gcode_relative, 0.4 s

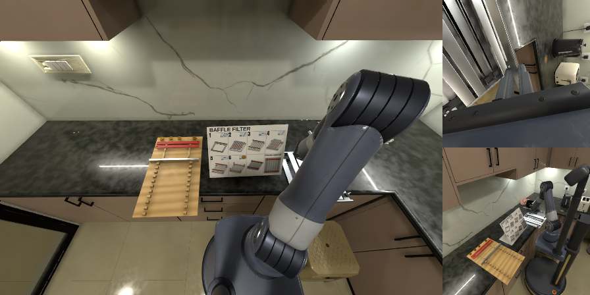R 365 -343 203, 4 -79 -61, 3 -61 79, 11. Base. Head 0 52. Camera 17 153 787, 62 0 -78, 0 -100 0

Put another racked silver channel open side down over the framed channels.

G91 G1 X-13.3 Y-44.1 Z-80.3 A-0.3 B0.0 C-0.4 S0.0
